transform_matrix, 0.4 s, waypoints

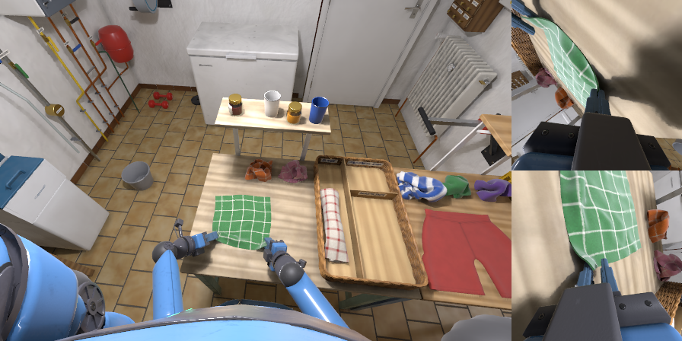R 390 -13 28, 63 34 -70, 75 -4 66, 18. L 397 208 30, 55 -50 -67, -9 76 -64, 2. Base. Head 6 54. Camera 103 7 918, 58 6 -81, 10 -99 0
right matrix: -0.200 0.750 0.631 0.390 0.938 -0.039 0.344 -0.013 0.282 0.661 -0.696 0.028; gripper: 0.018
left matrix: -0.831 -0.095 0.548 0.397 -0.414 0.762 -0.497 0.208 -0.370 -0.640 -0.673 0.030; gripper: 0.002
base: 0.000 0.000 0.000
head: 0.100 0.946

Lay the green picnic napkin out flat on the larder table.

right matrix: -0.193 0.759 0.622 0.383 0.938 -0.043 0.343 -0.016 0.287 0.650 -0.704 0.035
left matrix: -0.862 -0.115 0.494 0.390 -0.413 0.726 -0.550 0.212 -0.296 -0.678 -0.673 0.030; gripper: 0.000
